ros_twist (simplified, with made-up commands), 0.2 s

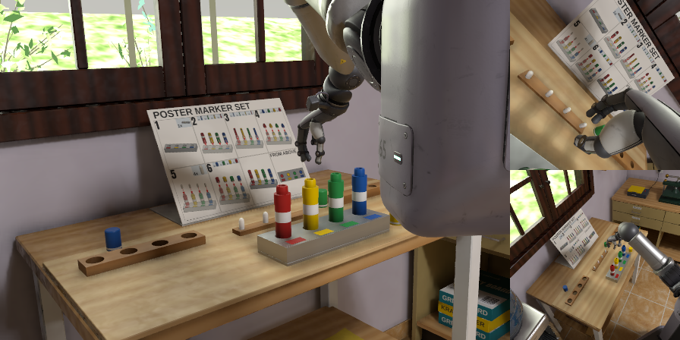R 108 -652 168, 0 0 -100, 52 -86 0, 28, tips 13 19 105, 20 60 105, 6 60 106, -9 34 56. Base. Camera 231 371 365, 0 -98 -21, -100 1 -4

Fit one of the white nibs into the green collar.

twist: {linear: {x: 0.060, y: -0.079, z: -0.041}, angular: {x: 0.00, y: 0.00, z: -0.04}}
gripper: {position: 0.028}
thumb: {thumb_x: 0.000, thumb_y: 0.000, thumb_z: 0.000}
index: {index_x: 0.000, index_y: 0.000, index_z: 0.000}
middle: {middle_x: 0.000, middle_y: 0.000, middle_z: 0.000}
ring: {ring_x: 0.000, ring_y: 0.000, ring_z: 0.000}
cmd_vel: {linear: {x: 0.000, y: 0.000}, angular: {z: 0.00}}
